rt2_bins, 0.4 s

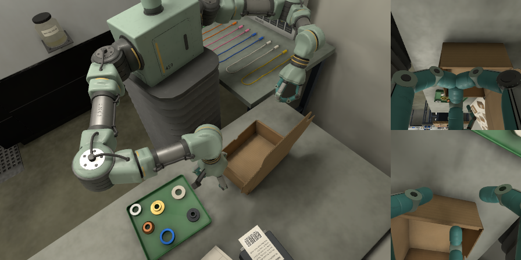R 450 -173 107, 0 7 -100, -95 31 2, 64, tips 0 -40 142, 35 20 142, -35 20 142. L 430 220 148, 0 -47 -88, 87 44 -23, 0, tips 0 7 132, 6 -3 133, -5 -3 133. Base. Camera 719 -405 869, -49 34 -80, 68 72 -12

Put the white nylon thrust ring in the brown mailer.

0 97 75 122 120 127 182 139 128 128 128 128 128 128 128 128 128 128 128 128 128 128 128 255 128 128 128 128 128 128 128 128 128 128 128 128
